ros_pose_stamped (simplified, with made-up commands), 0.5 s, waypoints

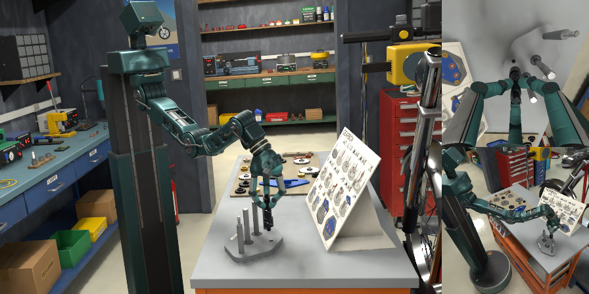R 701 56 132, -2 -1 -100, -92 -40 2, 10, tips 0 -13 150, 12 7 151, -11 7 151. Base. Camera 1751 -726 633, -83 51 -24, 54 84 -9
pose: {position: {x: 0.7014, y: 0.0560, z: 0.1318}, orientation: {x: 0.837, y: -0.547, z: -0.003, w: 0.011}}
gripper: {position: 0.0103}
thumb: {thumb_x: 0.0000, thumb_y: -0.0128, thumb_z: 0.1504}
index: {index_x: 0.0124, index_y: 0.0072, index_z: 0.1509}
middle: {middle_x: -0.0114, middle_y: 0.0066, middle_z: 0.1513}
base: {forward: 0.0000, left: 0.0000, turn_left: 0.000}

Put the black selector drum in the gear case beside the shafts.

pose: {position: {x: 0.7057, y: 0.0472, z: 0.1239}, orientation: {x: 0.833, y: -0.553, z: -0.001, w: 0.008}}
gripper: {position: 0.0076}
thumb: {thumb_x: 0.0000, thumb_y: 0.0051, thumb_z: 0.1396}
index: {index_x: -0.0135, index_y: -0.0078, index_z: 0.1319}
middle: {middle_x: 0.0146, middle_y: -0.0069, middle_z: 0.1323}
